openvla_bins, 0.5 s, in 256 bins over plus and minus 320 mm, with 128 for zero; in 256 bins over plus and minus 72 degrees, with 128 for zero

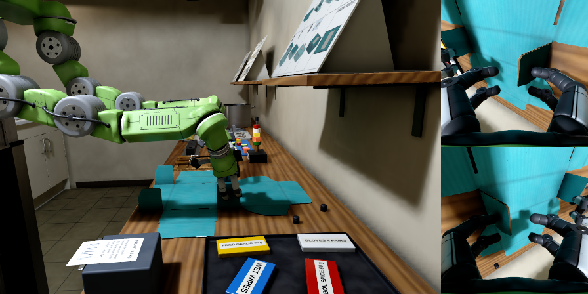R 38 117 877, 27 71 65, -2 -67 74, 48, tips 18 -33 131, 18 32 131, -18 31 130, -18 -32 131. L 37 82 1039, 27 92 -30, 1 31 95, 48, tips 18 33 131, 18 -32 131, -18 -32 131, -18 32 131. Base. Camera 361, -3 -98 -21

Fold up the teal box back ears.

127 128 137 150 127 128 73 128 128 128 128 123 128 128 123 128 128 133 128 128 131 119 107 129 128 65 128 126 128 128 132 127 128 132 127 128 124 127 128 128 128
